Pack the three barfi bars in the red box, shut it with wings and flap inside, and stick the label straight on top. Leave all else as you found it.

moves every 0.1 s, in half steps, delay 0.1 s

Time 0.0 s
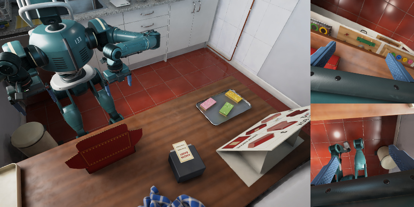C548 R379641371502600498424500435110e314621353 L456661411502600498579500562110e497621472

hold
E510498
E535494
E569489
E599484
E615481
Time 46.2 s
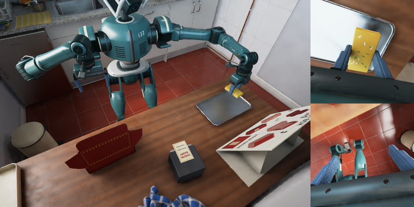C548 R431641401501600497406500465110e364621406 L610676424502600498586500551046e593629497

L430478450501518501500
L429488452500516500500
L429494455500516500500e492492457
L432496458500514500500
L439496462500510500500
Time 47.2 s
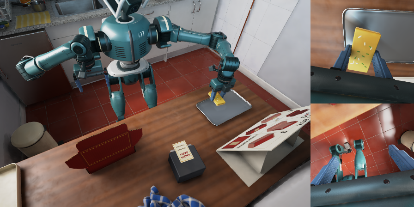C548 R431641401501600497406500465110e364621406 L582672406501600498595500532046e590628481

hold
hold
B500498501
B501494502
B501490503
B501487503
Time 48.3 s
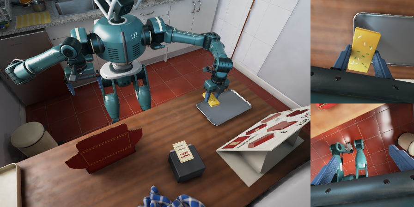C548 R421641394501600497407500462110e354621398 L572672404501600498594500535046e578628479

B503468510
B503466510
B503465510
B503463511
B504462511
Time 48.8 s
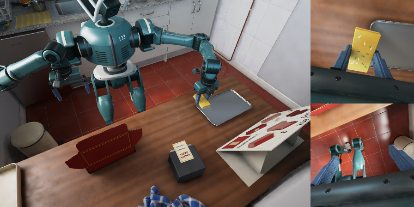C548 R408641386501600497409500459110e341621387 L558672401501600498592500538046e561628476

B504461512
B504461512
B503461512
B503461511
B504462511
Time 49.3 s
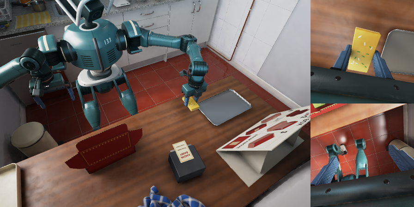C548 R392641374501600497411500455110e327621373 L542672397501600498590500543046e543628472

B504464511
B503465510
B503467509
B503470509
B503473508
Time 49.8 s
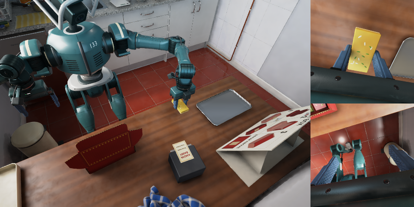C548 R382641365501600497412500452110e315621361 L530672393501600498589500546046e528628468

B502475507
B502478506
B501482506
B501486505
B501490503
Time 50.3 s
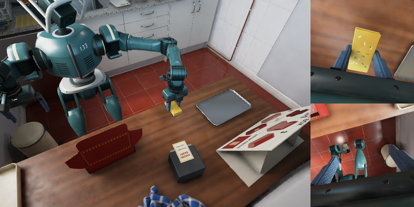C548 R375641359501600497414500450110e308621353 L523672390501600498588500548046e518628465

B501493502
hold
hold
hold
E493500
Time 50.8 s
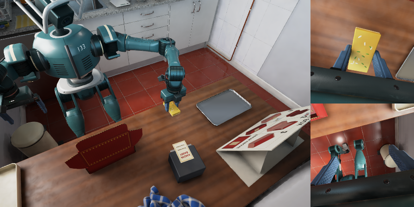C548 R374641358501600497414500449110e307621352 L522672390501600498588500548046e517628465

E471499
E440498
E414497
E405496
E417497
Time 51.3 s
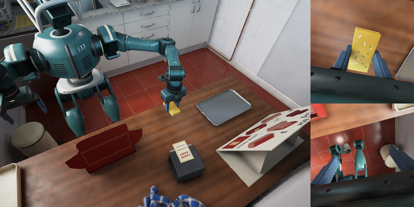C548 R374641358501600497414500449110e307621352 L522672390501600498588500548046e517628465

E447498
hold
hold
hold
hold
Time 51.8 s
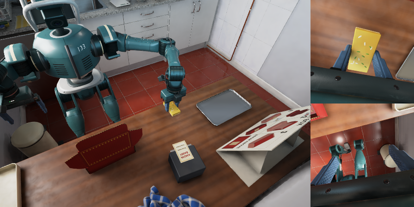C548 R374641358501600497414500449110e307621352 L522672390501600498588500548046e517628465

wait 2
L489500494
L475500487
L453500473
L434500462
L418500454
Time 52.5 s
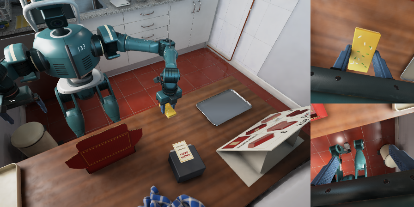C548 R374641358501600497414500449110e307621352 L513672384501600498588500548046e516628459

L410498448
L409498445
L411498446
L415500450
L421502453
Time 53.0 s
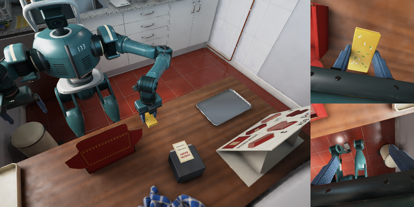C548 R374641358501600497414500449110e307621352 L487672369501600498588500548046e510628442

L424502455
L425502458
L427504459
L429506460
L429516460
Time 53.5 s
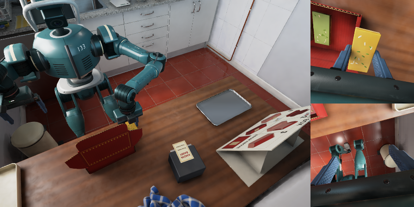C548 R374641358501600497414500449110e307621352 L469673359501600498588500548046e500628427

L433528460
L454538471
L478540486
L495540497
L500536500
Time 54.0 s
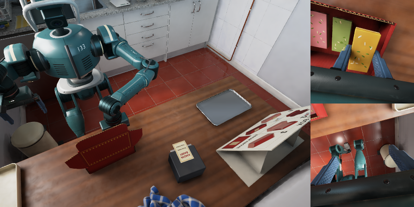C548 R374641358501600497414500449110e307621352 L459682353501600498588500548046e493632420

L502528501
L501518503
hold
hold
hold
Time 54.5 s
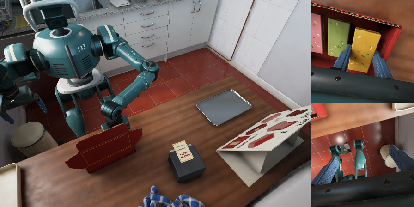C548 R374641358501600497414500449110e307621352 L459687353501600498588500548046e494635421

L501504498
L501510498
L500520500
L499526502
L500526500
L498522499
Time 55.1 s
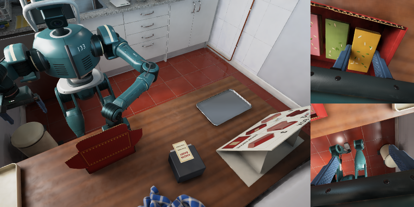C548 R374641358501600497414500449110e307621352 L459691353501600498588500548046e494637421

L498520499
L502516501
L502510501
L502504501
L500502500
